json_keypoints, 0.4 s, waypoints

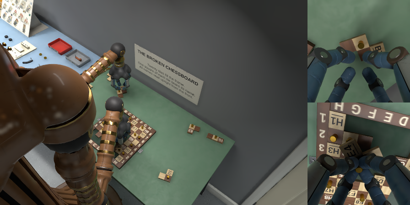R 383 -58 75, -1 0 -100, 54 84 0, 7, tips 0 -13 178, 13 0 179, 0 14 179, -13 0 179. L 674 205 74, 0 -1 -100, 12 99 -1, 26, tips 0 23 179, 22 0 178, 0 -22 179, -23 0 178. Base. Camera -51 -607 1202, 51 39 -77, 63 -77 3
{"right": {"points": [384.0, -58.0, 195.0, 376.0, -69.3, 75.0, 390.7, -46.2, 74.9], "thumb": [0.0, -13.3, 178.3], "index": [13.3, -0.5, 178.8], "middle": [-0.4, 13.7, 178.8], "ring": [-13.4, -0.4, 178.7]}, "left": {"points": [673.7, 205.5, 194.3, 676.5, 227.4, 74.2, 671.1, 182.1, 74.5], "thumb": [0.0, 22.8, 178.7], "index": [22.3, 0.1, 178.5], "middle": [-0.1, -22.4, 178.8], "ring": [-22.9, 0.0, 178.4]}, "base": [0.0, 0.0, 0.000]}

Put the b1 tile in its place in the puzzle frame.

{"right": {"points": [404.4, -13.1, 195.1, 403.9, -22.0, 75.0, 403.7, -2.0, 75.2], "thumb": [0.0, -2.1, 172.1], "index": [-4.8, -0.4, 167.5], "middle": [-0.3, -4.5, 167.2], "ring": [3.7, 0.5, 168.4]}, "left": {"points": [718.6, 307.4, 190.3, 719.4, 330.9, 70.3, 717.6, 284.9, 70.2], "thumb": [0.0, 22.9, 178.7], "index": [22.5, 0.1, 178.5], "middle": [-0.1, -22.5, 178.8], "ring": [-23.1, 0.0, 178.4]}, "base": [0.1, 0.2, 0.000]}
